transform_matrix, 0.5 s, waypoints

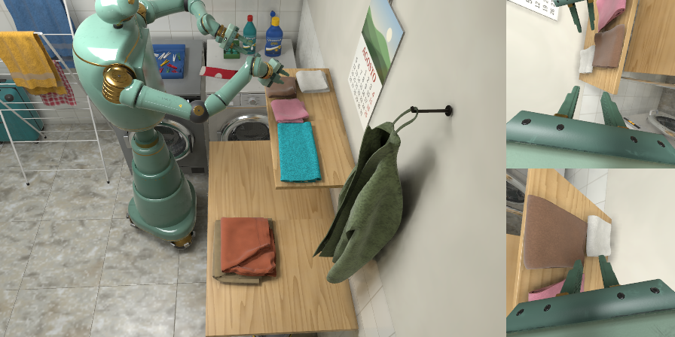R 686 -53 1353, 69 39 -61, 53 30 79, 30. L 534 127 1381, 87 -26 -42, -42 5 -91, 40. Base. Camera 435 -1381 2450, 6 60 -80, 100 -6 3
right matrix: -0.498 0.531 0.686 0.686 0.867 0.303 0.394 -0.053 0.001 0.791 -0.612 1.353; gripper: 0.030
left matrix: -0.256 -0.417 0.872 0.534 -0.965 0.050 -0.259 0.127 0.065 -0.907 -0.415 1.381; gripper: 0.040
base: 0.000 0.000 0.000

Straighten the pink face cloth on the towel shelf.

right matrix: -0.497 0.531 0.686 0.686 0.867 0.304 0.394 -0.052 0.001 0.791 -0.612 1.353
left matrix: -0.255 -0.417 0.872 0.533 -0.965 0.049 -0.259 0.129 0.065 -0.907 -0.415 1.381
base: 0.001 -0.022 0.000
